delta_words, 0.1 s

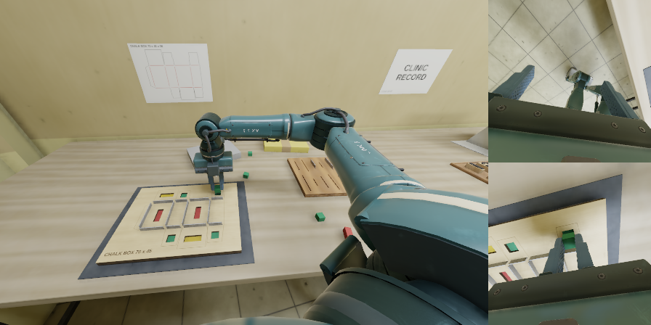R -90 373 404, 1 100 0, 100 -1 9, 19. L -492 297 -23, 0 100 0, 62 0 78, 110. Base. Head -34 35. Camera 424, 0 57 82, 100 0 0

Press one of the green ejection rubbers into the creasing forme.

R down 7 tipaway 0 close 19 L right 0 B500500500
